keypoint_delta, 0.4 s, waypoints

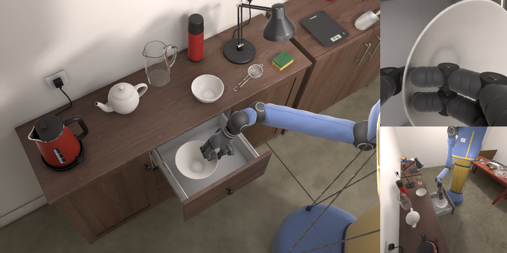R 68 1555 762, -48 85 -21, -81 -53 -27, 0, tips 0 -45 177, 15 -22 141, -15 -22 144. Camera 2310, 0 86 51, 100 0 0

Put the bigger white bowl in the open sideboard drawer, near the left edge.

R498553496498499497505504500t500517496i500496495m500496496
